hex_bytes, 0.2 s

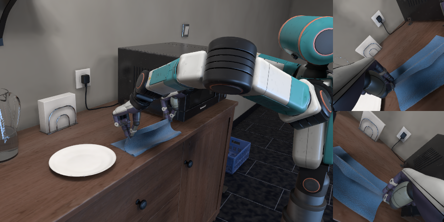R 33 404 1061, 1 100 0, -79 1 62, 0, tips 15 40 122, 24 51 120, 6 52 123, -8 29 64, -17 31 56. L -106 404 885, 0 100 0, 78 -1 -62, 0, tips 17 -40 122, 23 -55 121, 8 -50 124, -8 -29 64, -17 -31 56. Camera 469, 2 34 94, 100 -6 0

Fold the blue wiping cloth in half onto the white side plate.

7E38F38C380080080BFFF8008008008008008008008008008008008008008008008216FD8C280080080BFFF800800800800800800800800800800800800800800800
